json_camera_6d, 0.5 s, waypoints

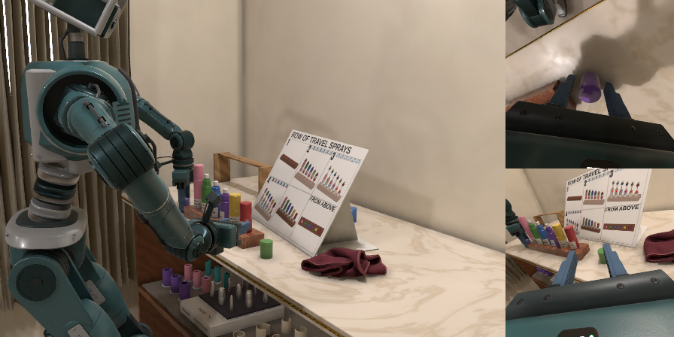R -40 130 1317, 46 -9 88, 89 8 -45, 45. L -219 117 1830, 1 98 19, 10 -19 98, 52. Base. Camera 497, 0 -98 -20
{"right": {"position": [-0.040, 0.130, 1.317], "rotation": [0.031, -0.992, -0.119, 0.889, 0.081, -0.451], "gripper": 0.045}, "left": {"position": [-0.219, 0.117, 1.830], "rotation": [-0.994, -0.005, 0.105, 0.104, -0.190, 0.976], "gripper": 0.052}, "base": [0.000, 0.000, 0.000]}

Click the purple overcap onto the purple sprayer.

{"right": {"position": [-0.040, 0.130, 1.317], "rotation": [0.030, -0.992, -0.119, 0.889, 0.081, -0.451], "gripper": 0.045}, "left": {"position": [-0.219, 0.117, 1.830], "rotation": [-0.994, -0.005, 0.105, 0.104, -0.190, 0.976], "gripper": 0.000}, "base": [0.000, 0.000, 0.000]}
